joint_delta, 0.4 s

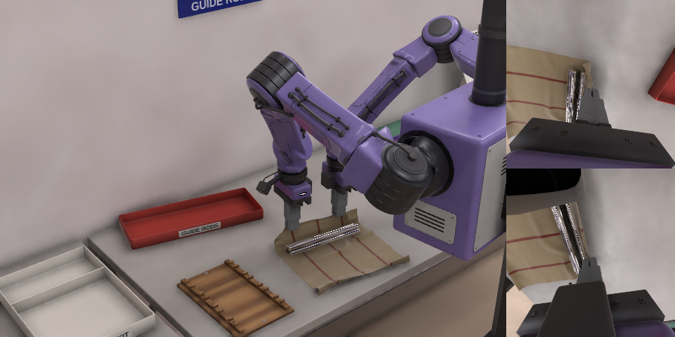R joints 105 19 52 104 -65 -64 21, 435 -52 854, 0 0 -100, 96 -28 0, 2. L joints 118 7 34 99 -45 -47 -33, 472 78 856, 1 0 -100, 96 -28 1, 2. Torso joints 781. Base. Camera -582 1209 1815, 64 -61 -46, -70 -72 -2

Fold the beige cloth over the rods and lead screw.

R503500500503502499502498 L504500500502501499501498 B500500500
